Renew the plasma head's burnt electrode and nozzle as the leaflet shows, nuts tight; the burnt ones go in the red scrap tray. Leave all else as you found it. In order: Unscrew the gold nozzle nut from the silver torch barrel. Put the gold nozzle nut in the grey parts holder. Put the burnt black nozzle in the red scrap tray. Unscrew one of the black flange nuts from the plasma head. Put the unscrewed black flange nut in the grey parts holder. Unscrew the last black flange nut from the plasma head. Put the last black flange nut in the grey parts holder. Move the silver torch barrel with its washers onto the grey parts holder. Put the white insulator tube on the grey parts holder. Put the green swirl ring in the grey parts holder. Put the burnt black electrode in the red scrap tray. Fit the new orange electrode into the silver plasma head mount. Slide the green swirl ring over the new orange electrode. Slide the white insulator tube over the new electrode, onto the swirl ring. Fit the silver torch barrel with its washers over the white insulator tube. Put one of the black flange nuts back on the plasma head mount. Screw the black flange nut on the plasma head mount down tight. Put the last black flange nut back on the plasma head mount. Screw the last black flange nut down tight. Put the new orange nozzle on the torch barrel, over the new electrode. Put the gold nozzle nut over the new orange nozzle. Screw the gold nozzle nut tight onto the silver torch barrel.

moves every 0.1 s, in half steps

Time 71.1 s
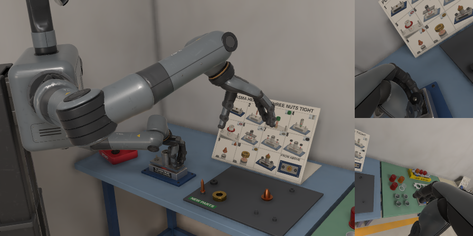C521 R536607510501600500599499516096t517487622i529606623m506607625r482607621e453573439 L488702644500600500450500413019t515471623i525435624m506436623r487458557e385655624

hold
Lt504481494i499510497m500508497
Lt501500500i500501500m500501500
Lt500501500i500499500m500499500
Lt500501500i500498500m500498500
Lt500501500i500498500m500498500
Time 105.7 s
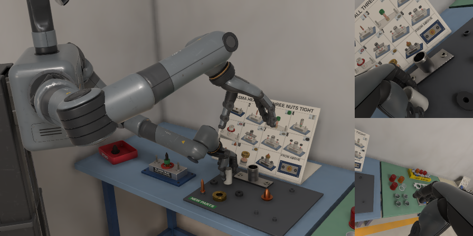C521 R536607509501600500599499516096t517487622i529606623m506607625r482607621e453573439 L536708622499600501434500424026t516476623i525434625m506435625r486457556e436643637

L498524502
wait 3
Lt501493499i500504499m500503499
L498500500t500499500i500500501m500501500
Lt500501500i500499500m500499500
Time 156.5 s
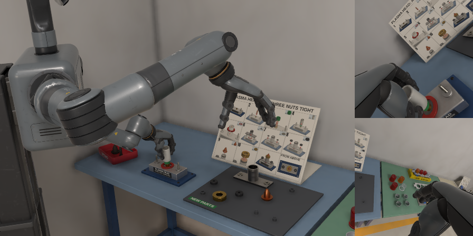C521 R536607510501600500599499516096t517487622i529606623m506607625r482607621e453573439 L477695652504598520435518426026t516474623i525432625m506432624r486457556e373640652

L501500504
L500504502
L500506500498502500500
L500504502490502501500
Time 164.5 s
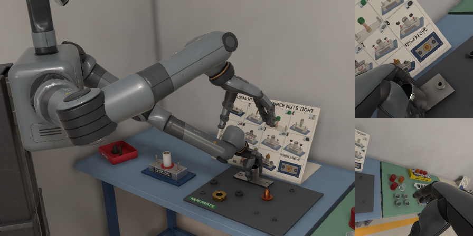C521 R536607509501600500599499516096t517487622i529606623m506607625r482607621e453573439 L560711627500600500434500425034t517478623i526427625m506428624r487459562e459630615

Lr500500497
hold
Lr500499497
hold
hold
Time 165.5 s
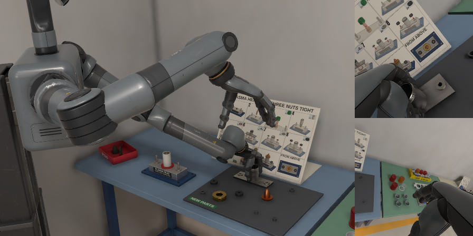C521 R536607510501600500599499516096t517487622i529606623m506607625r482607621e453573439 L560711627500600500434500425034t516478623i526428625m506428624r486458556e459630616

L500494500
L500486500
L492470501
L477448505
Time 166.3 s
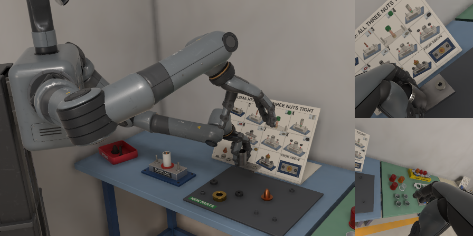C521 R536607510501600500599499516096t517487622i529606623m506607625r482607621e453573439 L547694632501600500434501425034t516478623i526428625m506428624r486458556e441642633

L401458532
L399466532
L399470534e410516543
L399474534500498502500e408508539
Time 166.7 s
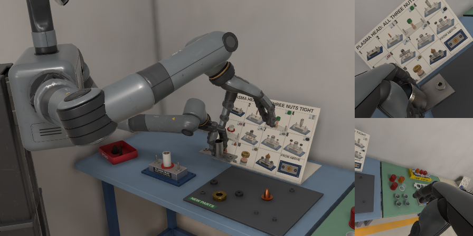C521 R536607510501600500599499516096t517487622i529606623m506607625r482607621e453573439 L526686639501600500434501425034t516478623i526428625m506428624r486458556e421648643

L397478533e405504532
L397482533e402498528
L395486533e398490525
L395490533e394482523
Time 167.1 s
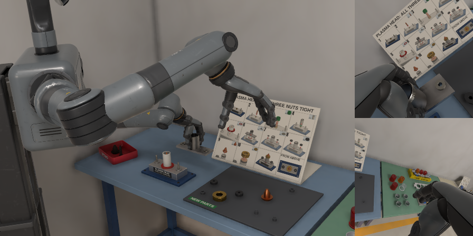C521 R536607510501600500599499516096t517487622i529606623m506607625r482607621e453573439 L503682646501600500434501425034t516478623i526428625m506428624r486458556e398647650

L397496533
L399502534
L412508529t503480495
L441516519
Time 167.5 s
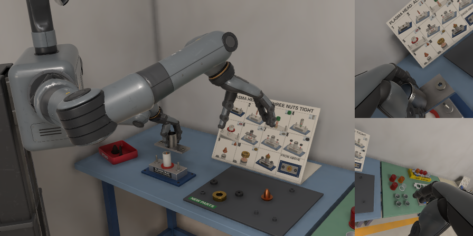C521 R536607510501600500599499516096t517487622i529606623m506607625r482607621e453573439 L481682653501600500434501425034t516478623i526428625m506428624r486458556e375641652

L471520508
L490512503
hold
hold
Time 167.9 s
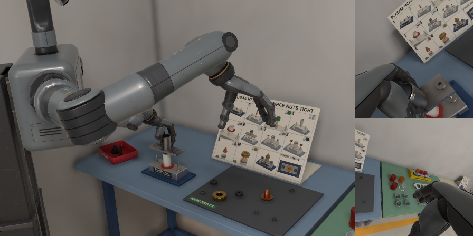C521 R536607510501600500599499516096t517487622i529606623m506607625r482607621e453573439 L477685655500600500434501425034t517478623i526428625m506428624r486458556e371639651

hold
L499502496508500499500
L497504490518500498500
L498508488524500499500e508504499
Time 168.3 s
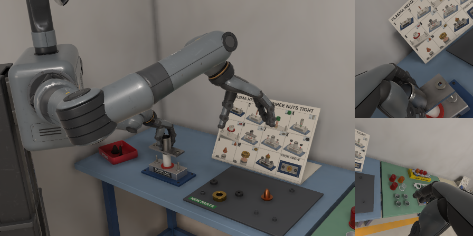C521 R536607510501600500599499516096t517487622i529606623m506607625r482607621e453573439 L477686654501600507434506425034t517478623i526428625m506428624r486458556e371640651

L498510486524500499500e510504501
L499508490516500500500
L500508498
L500504502
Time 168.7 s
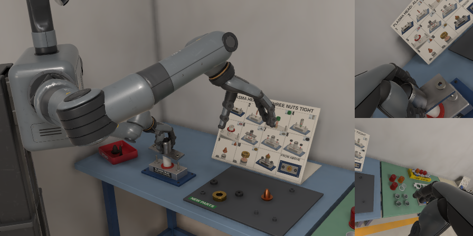C521 R536607509501600500599499516096t517487622i529606623m506607625r482607621e453573439 L477688652501598519434515426034t517478623i526428625m506428624r486458556e373641650

L500500504
L499498506
L499500506
L500504502
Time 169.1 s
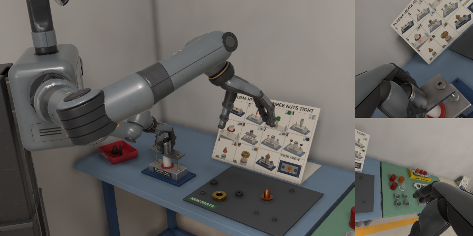C521 R536607510501600500599499516096t517487622i529606623m506607625r482607621e453573439 L477688653501598519434515426034t517478623i526428625m506428624r486458556e373641651

L500506500498500500500
L500504502490500499500
L500502504482500500500
L499500506478500501500
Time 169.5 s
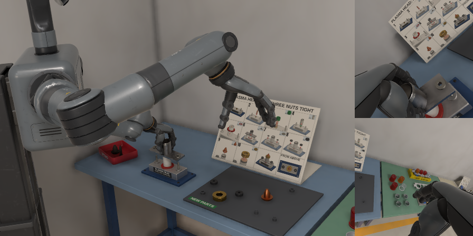C521 R536607510501600500599499516096t517487622i529606623m506607625r482607621e453573439 L477690654501599512434509425034t517478623i526428625m506428624r486458556e372640651

L501500506480500501500
L501498504488500502500
L500498500
hold
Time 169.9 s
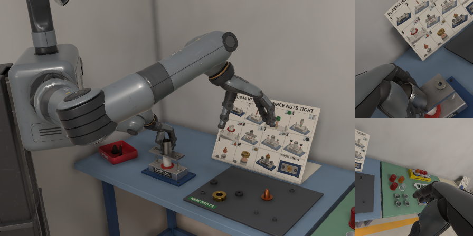C521 R536607510501600500599499516096t517487622i529606623m506607625r482607621e453573439 L477690654499600502434501425034t517478623i526428625m506428624r486458556e371640651

hold
hold
hold
L500500502
hold
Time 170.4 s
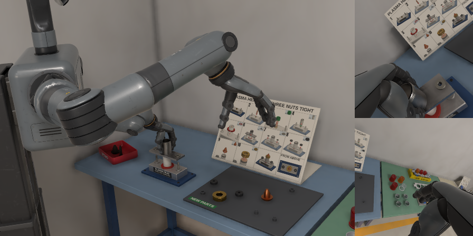C521 R536607510501600500599499516096t517487622i529606623m506607625r482607621e453573439 L477690654499600502434501425034t517478623i526428625m506428624r486458556e371640651

L498500500
hold
hold
L500504500
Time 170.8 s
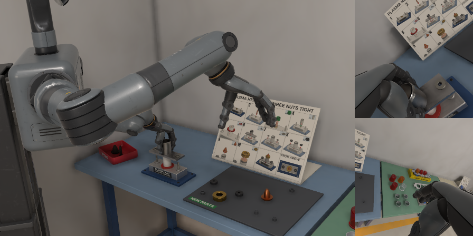C521 R536607510501600500599499516096t517487622i529606623m506607625r482607621e453573439 L477690654499600502434501425034t517478623i526428625m506428624r486458556e371640651

L500510500500502500500
L500514500
L500514500
L500514500
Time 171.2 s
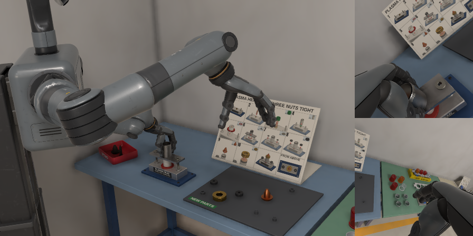C521 R536607510501600500599499516096t517487622i529606623m506607625r482607621e453573439 L477694655499600502434501425034t517478623i526428625m506428624r486458556e371640651

L500512500
L500510500
L500510500502500500500
hold
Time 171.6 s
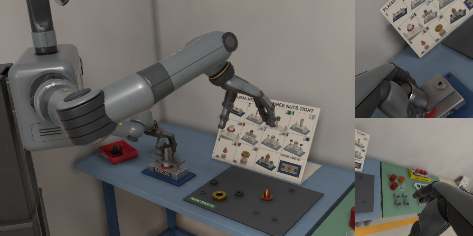C521 R536607510501600500599499516096t517487622i529606623m506607625r482607621e453573439 L477697655499600503434501425034t517478623i526428625m506428624r486458556e371640650

hold
hold
hold
L498514500
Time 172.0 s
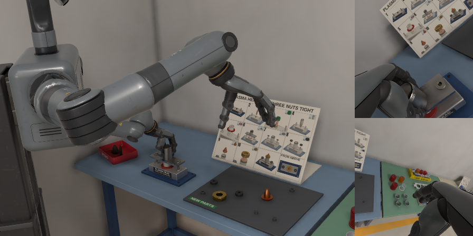C521 R536607510501600500599499516096t517487622i529606623m506607625r482607621e453573439 L477697655499600503434502425034t517478623i526428625m506428624r486458556e372641650

L498528500498500498500e500500500
L500528500
L500518500
L500508498
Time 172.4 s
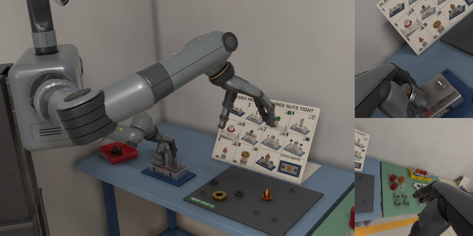C521 R536607510501600500599499516096t517487622i529606623m506607625r482607621e453573439 L477702655500600502434502425034t517478623i526428625m506428624r486458556e372641650

L500502498
hold
L498500500
Lt501485497i499509498m500507498
L500502500t500495499i500503499m500502499
Lt500501500i500499500m500499500
Lt500501500
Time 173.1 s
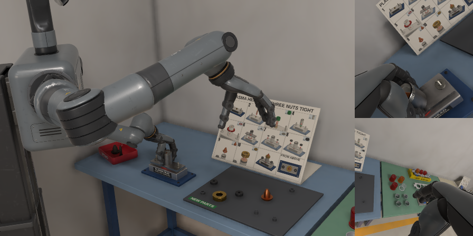C521 R536607509501600500599499516096t517487622i529606623m506607625r482607621e453573439 L477702654500600502434502425037t517480623i526426625m506427624r486458556e372641649

Lt500502500i500498500m500498500
Lt500502500i500498500m500498500
Lt500506500i501494500m500494500r500501502
Lt500507500m500494500r500501505
Lt500505500r500500506
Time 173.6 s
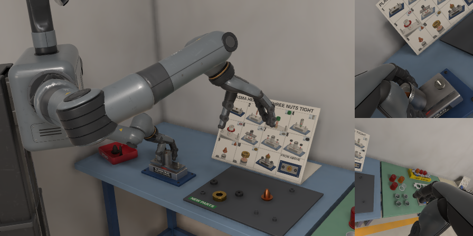C521 R536607509501600500599499516096t517487622i529606623m506607625r482607621e453573439 L477703654500600502433502425049t517486623i527420625m506421624r487459560e372641649

Li500498500r500501506
Lr500501505
Lr500501504
hold
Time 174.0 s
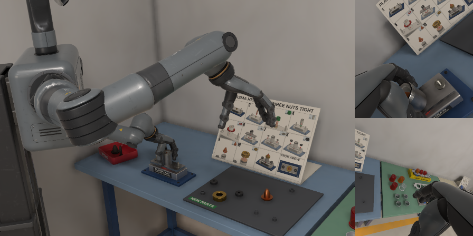C521 R536607510501600500599499516096t517487622i529606623m506607625r482607621e453573439 L477703654500600502434502425052t517487623i527419625m506420624r487460566e372641649

hold
L500476500
L500452500
L498434500
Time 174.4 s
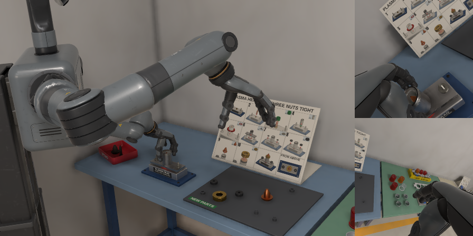C521 R536607510501600500599499516096t517487622i529606623m506607625r482607621e453573439 L477696654500600502434502425052t517488623i527419625m506420624r487459566e371640650

L502428498e504490515
L526446483e533506512
L555470467
L576492453
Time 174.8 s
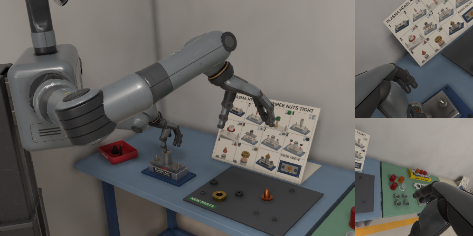C521 R536607510501600500599499516096t517487622i529606623m506607625r482607621e453573439 L485686649500600502434502425052t517488623i527419625m506420624r487459566e378642652

L590508445
L594516441500498500500
L592522443498498500500
L588530442e595516468
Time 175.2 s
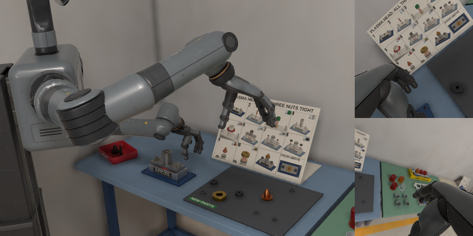C521 R536607509501600500599499516096t517487622i529606623m506607625r482607621e453573439 L506690637500600501434501424052t517488623i527419625m506420624r487459566e400650645

L583538446e587508467
L579550451e577504463
L568560458
L541556475
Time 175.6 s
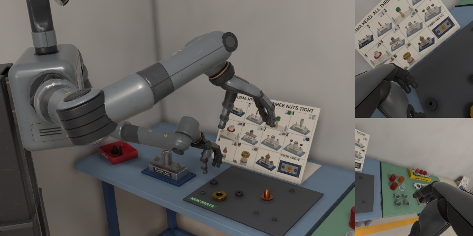C521 R536607509501600500599499516096t517487622i529606623m506607625r482607621e453573439 L522701626499600501434500425052t517488623i527419625m506420624r487459566e418651637

L515546490498498498500
L500526500
hold
hold
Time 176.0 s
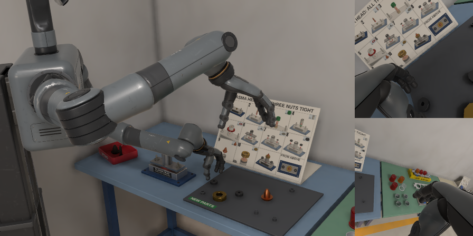C521 R536607510501600500599499516096t517487622i529606623m506607625r482607621e453573439 L522706626500600500435500424052t517488623i527419625m506420624r487459566e420651635

L500500500
hold
hold
L498510500
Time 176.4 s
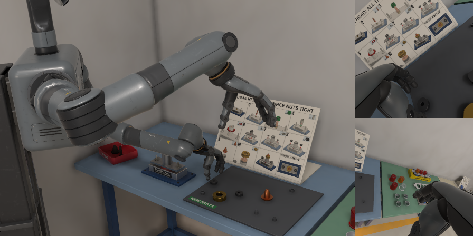C521 R536607509501600500599499516096t517487622i529606623m506607625r482607621e453573439 L523706626500600500435501424052t517488623i527419625m506420624r487459566e420651635

L498518500
L500524500
L500526500
L500526500
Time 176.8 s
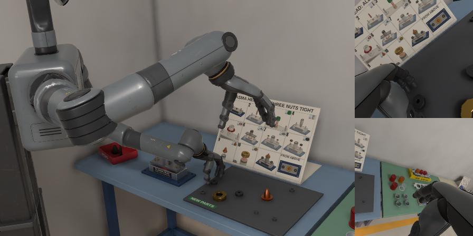C521 R536607510501600500599499516096t517487622i529606623m506607625r482607621e453573439 L522711626500600500435500424052t517488623i527419625m506420624r487459566e420652634

L500522500
L500512500
hold
hold
Lt500497500i500503500m500502500
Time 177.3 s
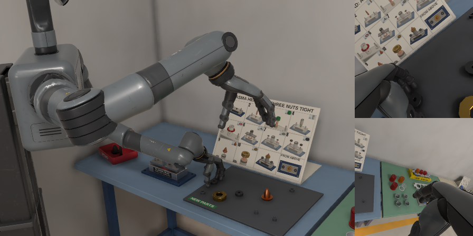C521 R536607510501600500599499516096t517487622i529606623m506607625r482607621e453573439 L522714626500600500435501424052t517487623i527419625m506420624r487459566e420652633

Lt500491500i499508500m500508500
Lt500488500i499512500m500511500
Lt500489500i499512500m500511500
Lt500490500i499512500m500511500
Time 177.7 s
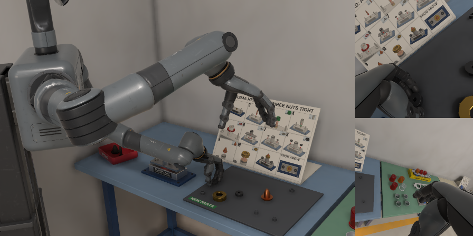C521 R536607509501600500599499516096t517487622i529606623m506607625r482607621e453573439 L522714626500600500435501424028t517476624i525432625m506431624r487459566e420652633

Lt500491500m500511500
Lt500499500i500501500m500504500
Lt501497499i500502499m500499499
Lt501492497i500504498m500501498r500500498
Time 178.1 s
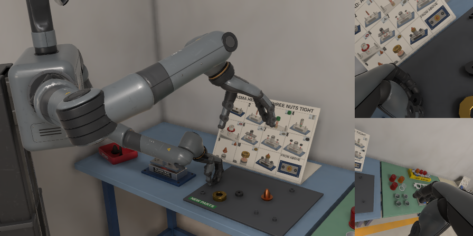C521 R536607509501600500599499516096t517487622i529606623m506607625r482607621e453573439 L522714626500600500435501424024t517475624i525435625m506435624r487459566e420652633

Lt501490497i500505498r500500497
Lt501492498m500503499
Lt501492498i499506499m500504499r500500497
Lr500500497
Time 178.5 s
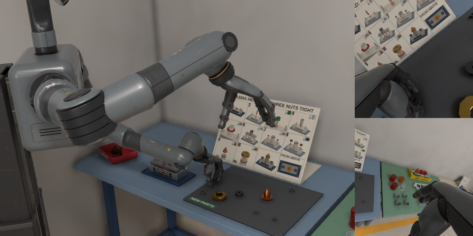C521 R536607509501600500599499516096t517487622i529606623m506607625r482607621e453573439 L522714626500600500435500424022t517473623i525435625m506435624r487459562e420652633

Lt501491498
Lm500504499r500500497
Li499506498
L500492500t501490498r500499497
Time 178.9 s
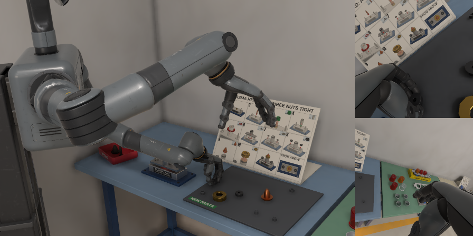C521 R536607509501600500599499516096t517487622i529606623m506607625r482607621e453573439 L522714626500600500435500424022t517474623i525435625m506435624r487459559e420652633

L498480502
L489456509t501489498r500499498
L478434515i499507499r500499499e474496529
L458426527t501488497m500505498r500499499
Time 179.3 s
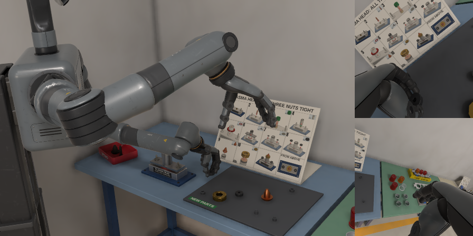C521 R536607509501600501599499516096t517487622i529606623m506607625r482607621e453573439 L519702628501600500435501424022t516473623i525435625m506435624r487458557e417651636

L440432541i499508498
L429442550
L423452553
L418462556
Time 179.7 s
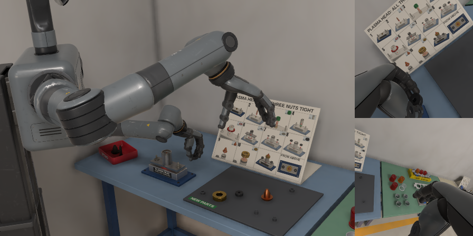C521 R536607510501600500599499516096t517487622i529606623m506607625r482607621e453573439 L503690639501600500435501424021t516473623i525436625m506435624r486457557e402650645

L418470556
L416474558e411468535
L416480558
L416488558
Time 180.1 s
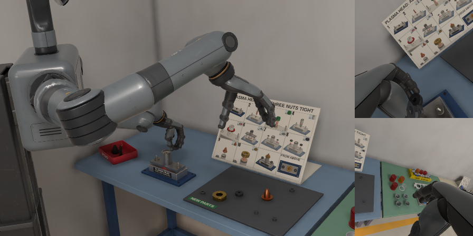C521 R536607510501600501599499516096t517487622i529606623m506607625r482607621e453573439 L485685652501600500435501424021t516473623i525436625m506435624r486457557e382643652

L414494560
L418504556
L427514549
L449528534
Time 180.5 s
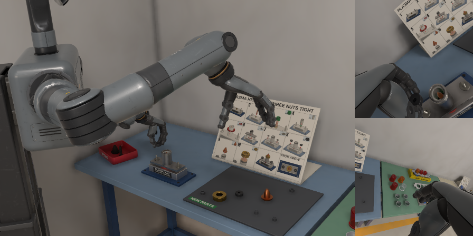C521 R536607510501600501599499516096t517487622i529606623m506607625r482607621e453573439 L468687663501600500435501424021t516473623i525436625m506435624r486457557e362633652

L475540519e478486497
L491540507
L498532502
L500518500
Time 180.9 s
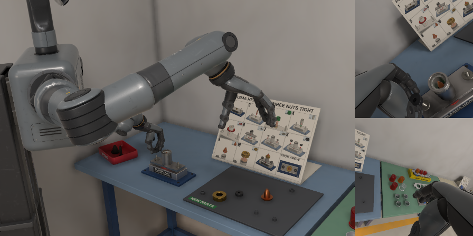C521 R536607510501600500599499516096t517487622i529606623m506607625r482607621e453573439 L466695665500600501435501424021t516473623i525436625m506435624r486457557e360632651

hold
hold
hold
L502506498
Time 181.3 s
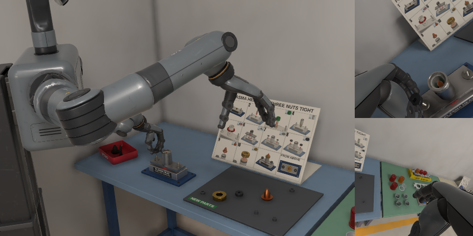C521 R536607509501600500599499516096t517487622i529606623m506607625r482607621e453573439 L466695665500600501435501424021t516473623i525436625m506435624r486457557e360632651

L502514498500500498500
L502516498
L500514500
L500508500
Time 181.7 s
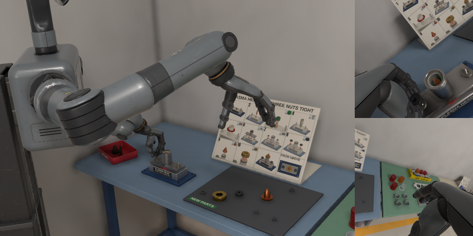C521 R536607509501600500599499516096t517487622i529606623m506607625r482607621e453573439 L466698664501600501435501424021t516473623i525436625m506435624r486457557e360634650

Lt503488497
hold
hold
Le498508488
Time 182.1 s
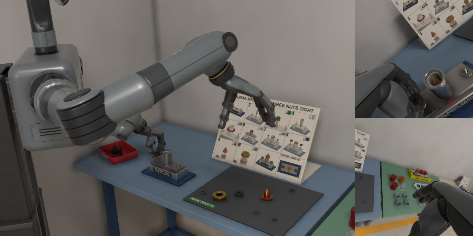C521 R536607510501600500599499516096t517487622i529606623m506607625r482607621e453573439 L466698664501600501435501424021t517473623i525435625m506436624r486457557e360634650

Le496522465
L500500500e497532447
Le498534439
L502498500e502532438
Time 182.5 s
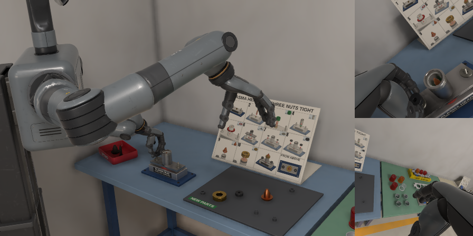C521 R536607509501600500599499516096t517487622i529606623m506607625r482607621e453573439 L466698664501600501435501424021t517473623i525435625m506436624r486457557e359640640

L502498502e505530440
L500500502e503518460
Lt500488497
hold
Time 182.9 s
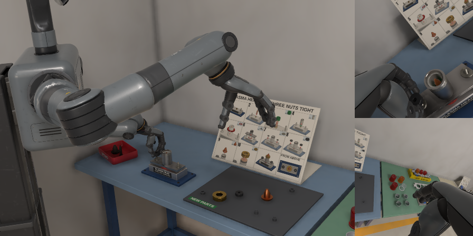C521 R536607509501600500599499516096t517487622i529606623m506607625r482607621e453573439 L466698664501600501435501424021t517473623i525436625m506436624r486457557e360644631

hold
L500510500
L498518498502500500500
L498512498502512500500
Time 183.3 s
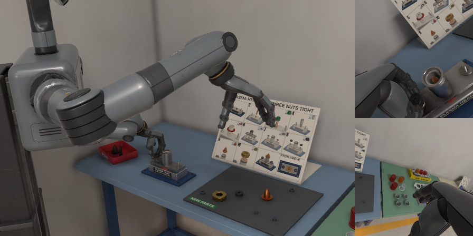C521 R536607509501600500599499516096t517487622i529606623m506607625r482607621e453573439 L466701664501600502434502425021t516473623i525436625m506435624r486457557e360644631

L498504500500528500500
L498502502498548502500
L496502501498562502500
L496502501500554500500
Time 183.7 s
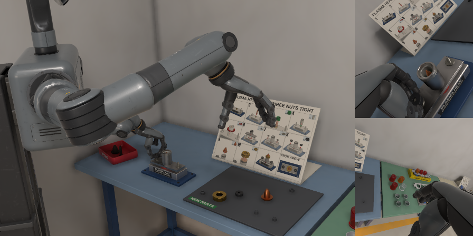C521 R536607509501600501599499516096t517487622i529606623m506607625r482607621e453573439 L466701664501600501411501454021t517473623i525435625m506435624r486457557e356636643

L498502502500538500500
L498502502500520500500
hold
hold
